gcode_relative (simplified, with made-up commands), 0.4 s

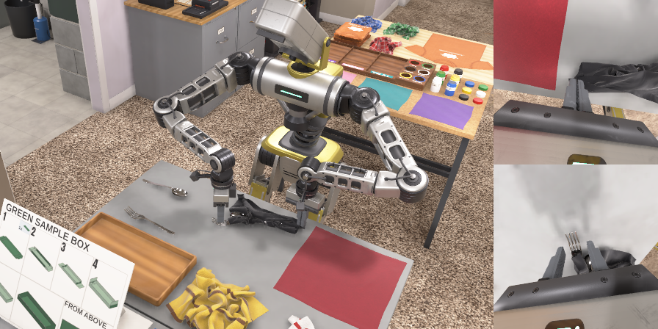R 405 -70 862, 0 0 -100, -85 -52 1, 42. L 285 160 851, -1 0 -100, -1 -100 0, 2. Base. Camera 1433 566 1952, -71 -38 -59, -50 86 5

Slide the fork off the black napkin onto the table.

T1 G91 G1 X2.3 Y2.9 Z-13.5 A0.0 B0.0 C-1.9 S35.7
T2 G91 G1 X0.0 Y0.0 Z0.0 A0.0 B0.0 C0.0 S4.0
